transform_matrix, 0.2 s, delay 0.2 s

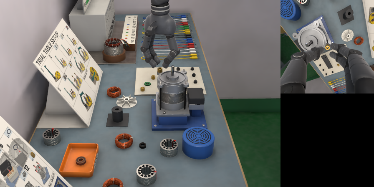R 721 -215 203, -1 0 -100, 99 -16 -1, 17, tips 0 -21 177, 15 18 178, -15 18 178. Base. Camera 383 782 727, 33 -78 -53, -93 -37 -3
matrix: 0.155 0.988 -0.006 0.721 0.988 -0.155 0.000 -0.215 0.000 -0.006 -1.000 0.203; gripper: 0.017; thumb: 0.000 -0.021 0.177; index: 0.015 0.018 0.178; middle: -0.015 0.018 0.178
base: 0.000 0.000 0.000

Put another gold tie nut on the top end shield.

matrix: -0.300 0.954 0.001 0.734 0.954 0.300 -0.003 -0.257 -0.003 0.000 -1.000 0.222; thumb: 0.000 -0.020 0.177; middle: -0.015 0.019 0.178
